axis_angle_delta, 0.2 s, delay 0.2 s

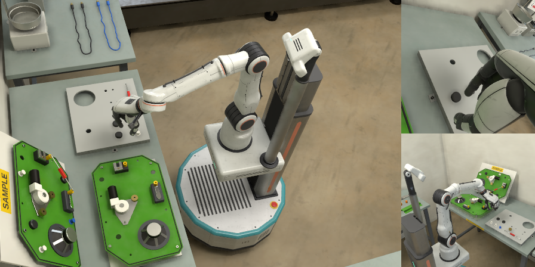R 572 -7 114, 0 1 -100, 63 -78 -1, 23, tips 22 36 177, 22 97 178, 9 62 105, -14 57 94, -30 55 85. Base. Camera 689 1105 1601, -23 -55 -80, -96 26 9

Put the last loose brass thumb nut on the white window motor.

position: -0.7 -9.7 -0.1; rotation: -0.23 -0.08 -0.97 3.2; gripper: 2.3; thumb: 0.0 0.0 0.0; index: 0.0 0.0 0.0; middle: 0.0 0.0 0.0; ring: 0.0 0.0 0.0; little: 0.0 0.0 0.0
base: 0.0 0.0 0.0
